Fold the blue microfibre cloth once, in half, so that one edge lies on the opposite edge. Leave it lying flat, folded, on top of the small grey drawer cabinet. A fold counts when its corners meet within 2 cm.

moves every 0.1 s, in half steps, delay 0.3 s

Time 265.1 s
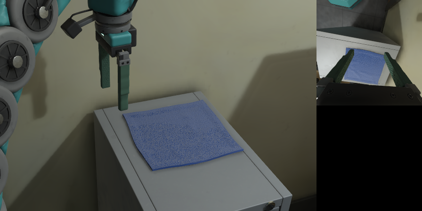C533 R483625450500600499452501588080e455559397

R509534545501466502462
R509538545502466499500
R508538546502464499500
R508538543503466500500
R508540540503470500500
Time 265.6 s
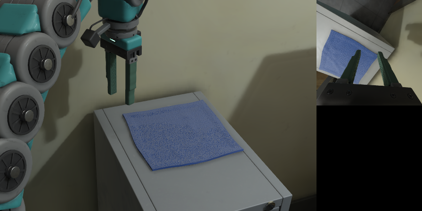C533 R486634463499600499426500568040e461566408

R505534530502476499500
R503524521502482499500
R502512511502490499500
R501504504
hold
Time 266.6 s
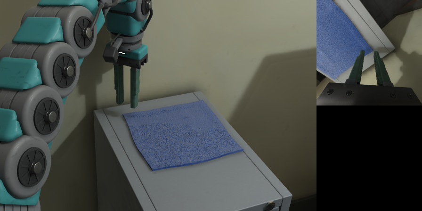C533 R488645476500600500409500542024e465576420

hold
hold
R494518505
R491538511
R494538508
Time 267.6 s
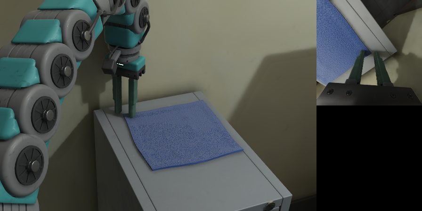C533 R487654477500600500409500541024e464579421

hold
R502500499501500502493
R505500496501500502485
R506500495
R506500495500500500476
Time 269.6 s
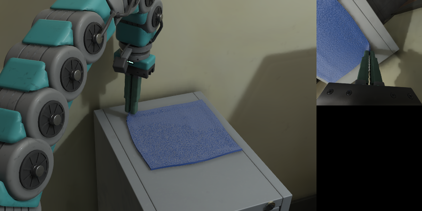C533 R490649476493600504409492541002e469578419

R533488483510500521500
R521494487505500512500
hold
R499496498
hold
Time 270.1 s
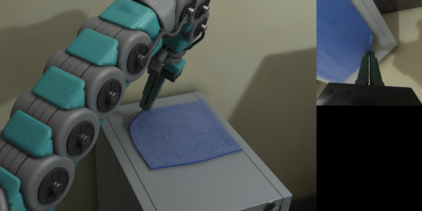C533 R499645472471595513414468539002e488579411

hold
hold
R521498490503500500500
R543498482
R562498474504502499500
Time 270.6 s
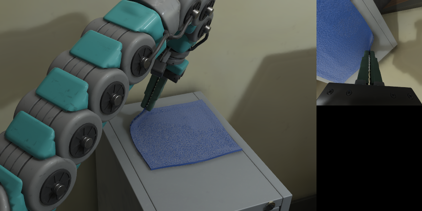C533 R499644472471595513414468539002e488579411

R572500467506502498500
R578502462507502496500
R581502459507502496500
R582500454505504496500
R581500447503510495500
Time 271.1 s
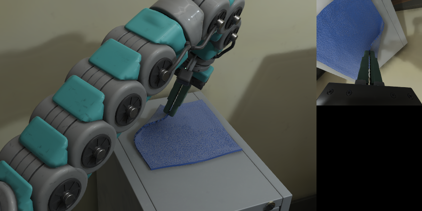C533 R514644466471594517414467538002e495581407

R571500439503520497500
R558498435503532497500
R532498436502542499500
R504500436500550500500
R486498441503552500500
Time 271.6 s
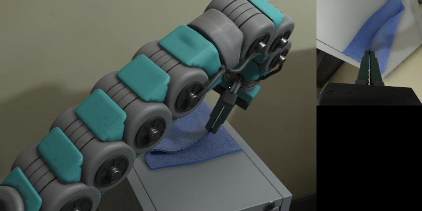C533 R535645452476594525418467547002e507582396

R475496453506548498500
R470496462507546496500e437464430
R466496466509546498500
R458498470511548498500
R450500472514550498500
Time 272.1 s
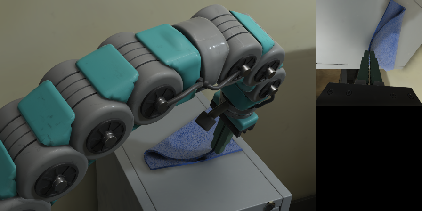C533 R533646436493593537450465579002e493569371

R441502480517552498500
R437504488518554503500
R438508495521552509500
R440508501520548514500
R446506504519542516500
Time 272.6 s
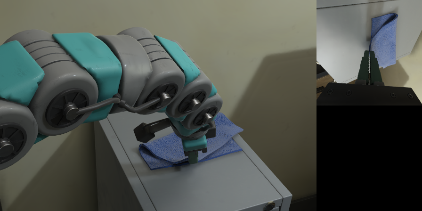C533 R519647431516586549491452587002e467563358

R454506508517534514500
R463506506515528514500
R474504506512522511500
R481506503508514509500
R490502501
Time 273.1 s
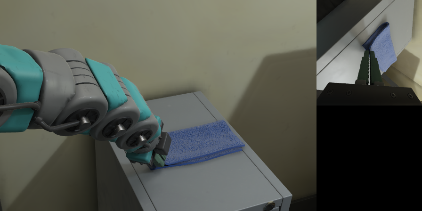C533 R506649432525580555527440575002e452563356

R497498500501502502500
hold
hold
R502498499500500500512
hold
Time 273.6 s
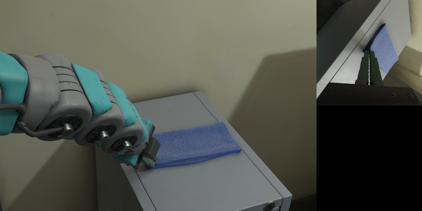C533 R503650433526579556537438570002e448564355

hold
hold
R500496497500500500504
R496488493
R494478487500500500512
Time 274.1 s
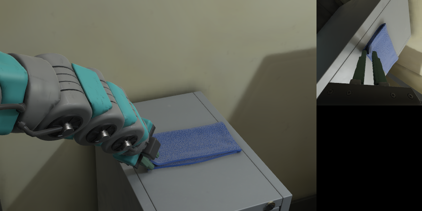C533 R503650433526579556537438570014e448564355

R492464481
R490450479498500501519
R493434482493500504500
R494426487485500507525
R498424491484498509500
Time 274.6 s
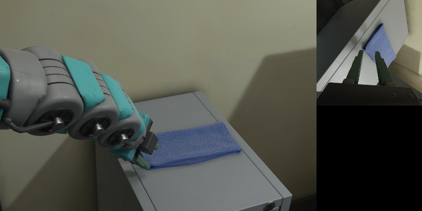C533 R501642429526579556537439570039e443561352

R499434493484498509525
R500448494487500509500
R499464496490500506500
R499482498
hold
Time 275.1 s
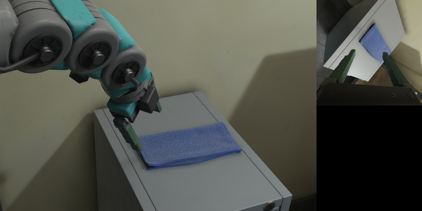C533 R500625427521587545540450577077e437555358

hold
hold
R502498499
hold
R503498500
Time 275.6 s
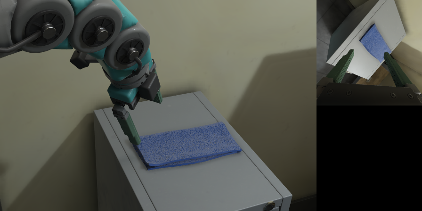C533 R500622426519589542541454579080e438554360

R503498500
hold
hold
hold
hold
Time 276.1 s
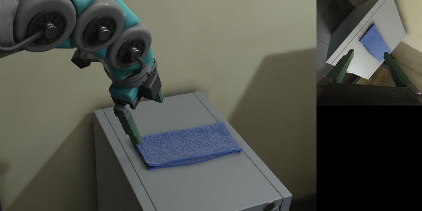C533 R500622427519589542541454579080e438554361

hold
hold
hold
hold
hold
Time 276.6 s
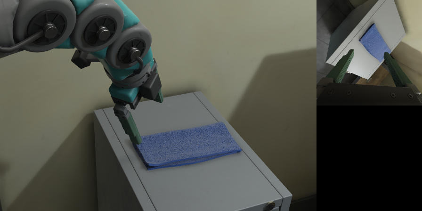C533 R500622427519589542541454579080e438553360

hold
hold
hold
hold
hold
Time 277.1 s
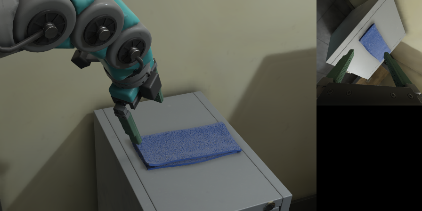C533 R500622427519589542541454579080e438553360

hold
hold
hold
hold
hold
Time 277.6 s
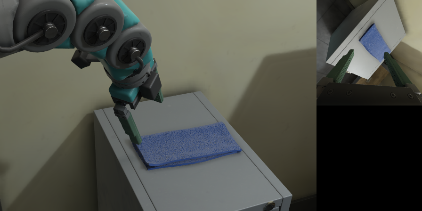C533 R500622427519589542541454579080e438553360

done
